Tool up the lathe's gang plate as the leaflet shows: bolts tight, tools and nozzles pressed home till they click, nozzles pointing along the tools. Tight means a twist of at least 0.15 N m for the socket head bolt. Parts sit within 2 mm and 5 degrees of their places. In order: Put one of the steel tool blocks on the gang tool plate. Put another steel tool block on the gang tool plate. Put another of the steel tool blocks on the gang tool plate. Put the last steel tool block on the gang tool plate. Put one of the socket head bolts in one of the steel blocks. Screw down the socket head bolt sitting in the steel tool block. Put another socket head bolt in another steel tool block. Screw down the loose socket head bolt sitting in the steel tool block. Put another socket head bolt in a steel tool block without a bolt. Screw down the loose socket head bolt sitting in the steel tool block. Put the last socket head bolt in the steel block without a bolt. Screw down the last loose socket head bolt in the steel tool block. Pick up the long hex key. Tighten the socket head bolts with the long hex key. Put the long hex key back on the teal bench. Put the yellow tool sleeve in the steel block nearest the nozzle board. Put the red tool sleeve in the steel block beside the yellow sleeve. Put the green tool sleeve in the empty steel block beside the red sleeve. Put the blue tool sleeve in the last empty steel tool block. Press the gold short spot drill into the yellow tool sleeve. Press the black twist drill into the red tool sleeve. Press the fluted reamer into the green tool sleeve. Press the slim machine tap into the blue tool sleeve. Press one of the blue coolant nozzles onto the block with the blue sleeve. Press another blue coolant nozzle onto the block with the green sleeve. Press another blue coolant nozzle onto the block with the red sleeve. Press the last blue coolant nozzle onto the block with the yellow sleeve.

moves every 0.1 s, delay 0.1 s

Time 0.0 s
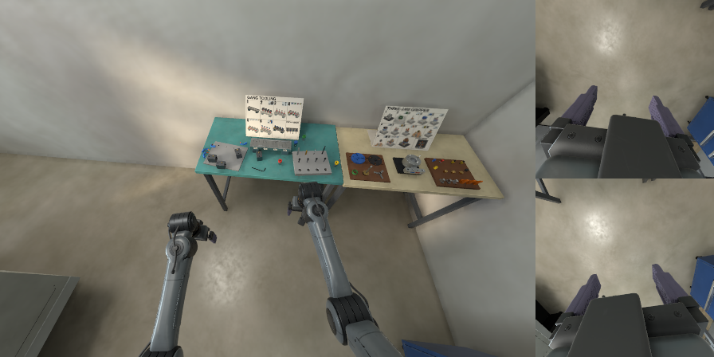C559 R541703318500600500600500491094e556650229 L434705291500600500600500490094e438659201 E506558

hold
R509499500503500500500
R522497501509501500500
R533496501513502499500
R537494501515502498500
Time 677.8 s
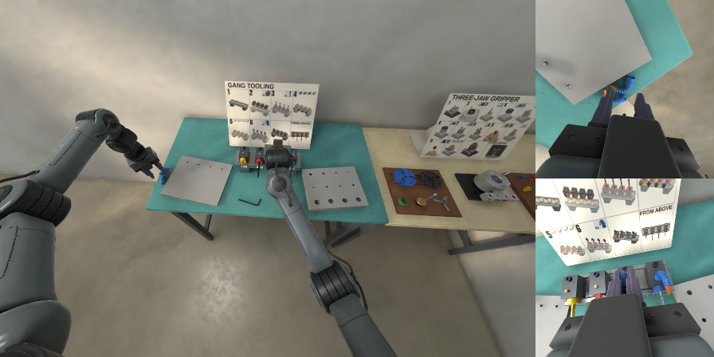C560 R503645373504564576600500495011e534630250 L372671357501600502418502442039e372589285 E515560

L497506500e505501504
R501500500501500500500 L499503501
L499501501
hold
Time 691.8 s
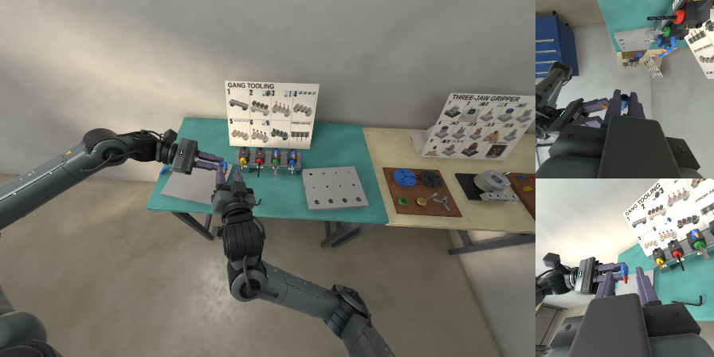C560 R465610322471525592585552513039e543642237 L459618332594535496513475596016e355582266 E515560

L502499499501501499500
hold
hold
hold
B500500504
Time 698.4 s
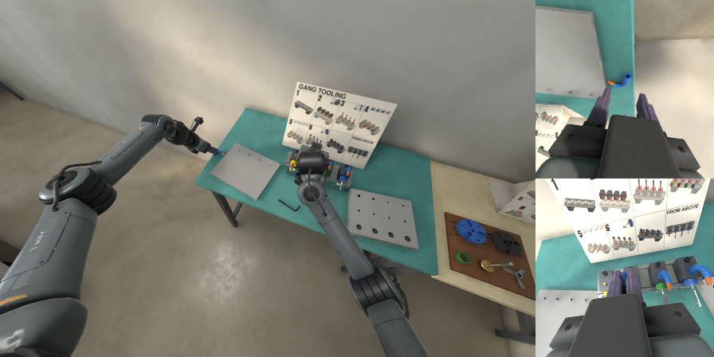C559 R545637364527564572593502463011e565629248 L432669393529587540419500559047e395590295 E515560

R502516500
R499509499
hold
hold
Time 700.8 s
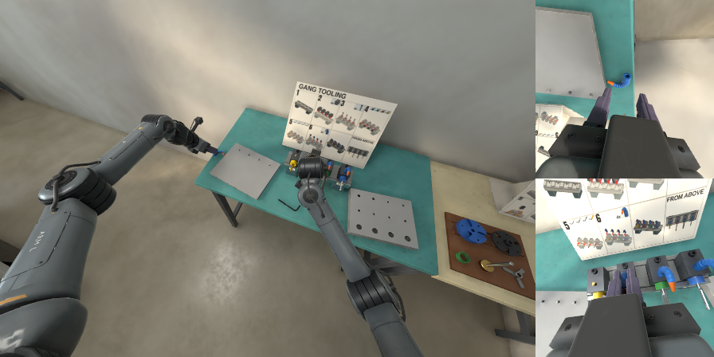C559 R546647364527565571593501463011e564631245 L431669393529587540419500559047e395590295 E515560

R500508501
R500509501
R500510501
R500510501
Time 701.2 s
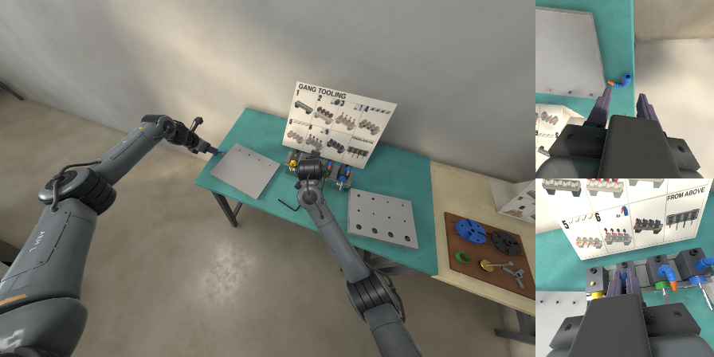C559 R546648364528565571593501463011e563632245 L431669393529587540419500559047e395590295 E515560

R500510501
R500500500
hold
hold
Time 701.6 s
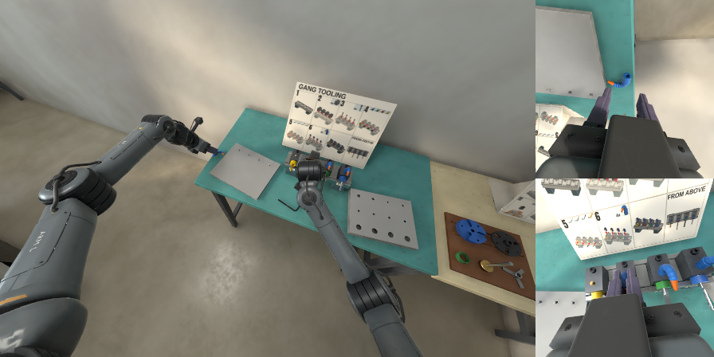C559 R546649364528565571593501463011e563632245 L431669393529587540419500559047e395590295 E515560

hold
hold
hold
R500500501500500500526 L500508500500499500486
L501515500501498499500
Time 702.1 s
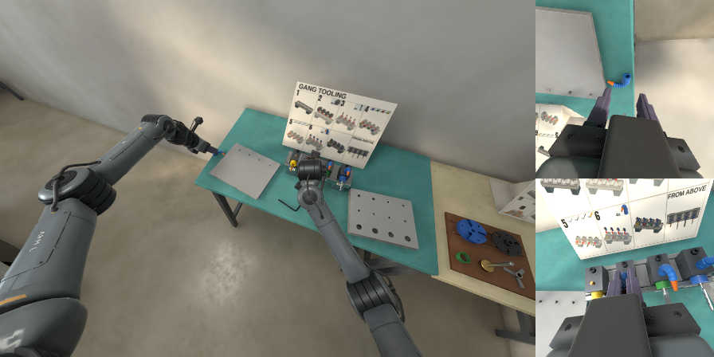C559 R546649364527565571593501463011e563632245 L431669393529587540419500559047e395590295 E515560

L501518500501498499500
L500516501
L500515501
L500514500
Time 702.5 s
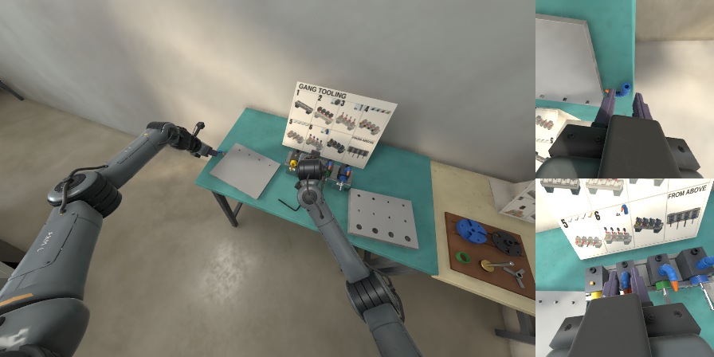C559 R546649364528565571593501463031e563632245 L432676393529586542418500557033e396594295 E515560

L500509499
L500504500
hold
L499501500
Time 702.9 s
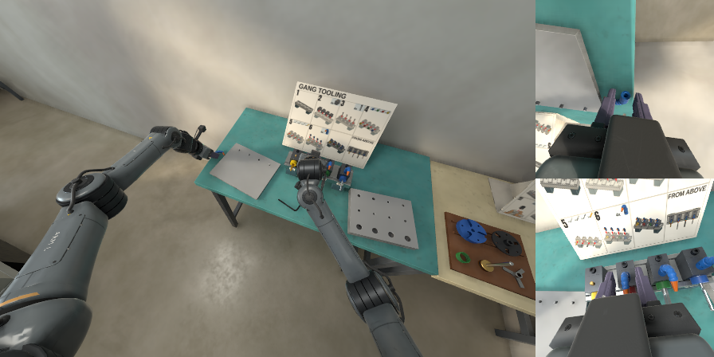C559 R546649364527565571593501463037e563632245 L432680393529586542418500557033e398595295 E515560

L499501499500500500467
hold
hold
hold
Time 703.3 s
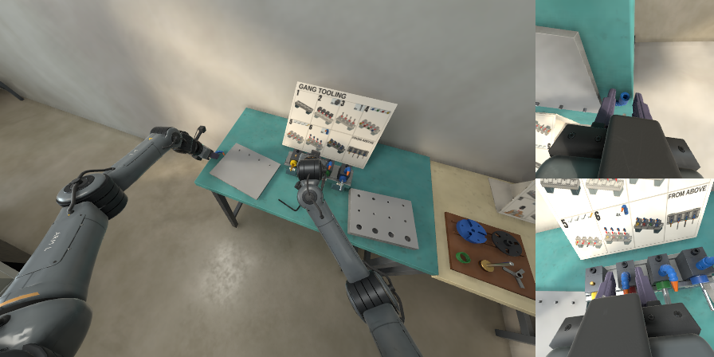C559 R546649364527565571593501463037e563632245 L431680393529586542418500557026e398596295 E515560

hold
hold
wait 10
R498488496 L501488500
R496476492501500501505 L502475498500502500500
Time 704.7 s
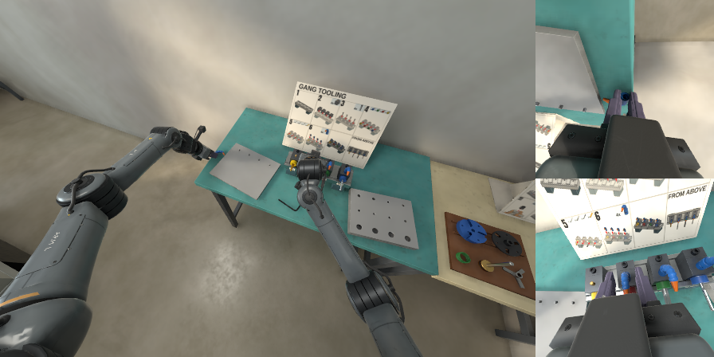C559 R546648364527565571593501463037e563632245 L432680393529586542418500557016e398596295 E515560

R488470488505499504500 L510468490503510500500
R478471483509497507500 L520467478505518499500
R468481478514496511500 L525468470506523498500
R462489478519495515505 L527469468506526497500
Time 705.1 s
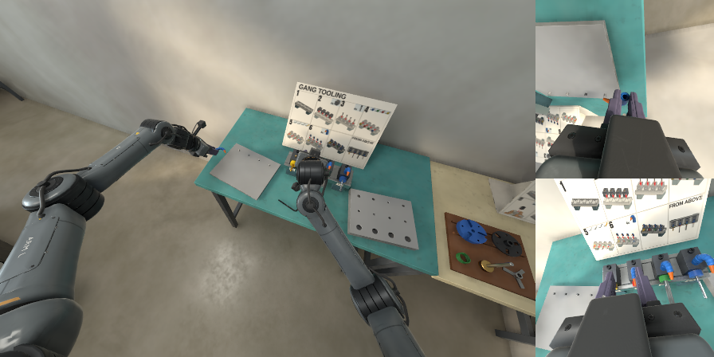C559 R539635358520559578593513466038e566633243 L438665387537584540430497571016e389591291 E515560

R459492478522494517497 L528469468507527497500
R458491477522494517500e488525457 L528469468507526498500
R458491476521493518500e491520459 L529469467508526497500
R459491477520491518500 L529469468509526496500
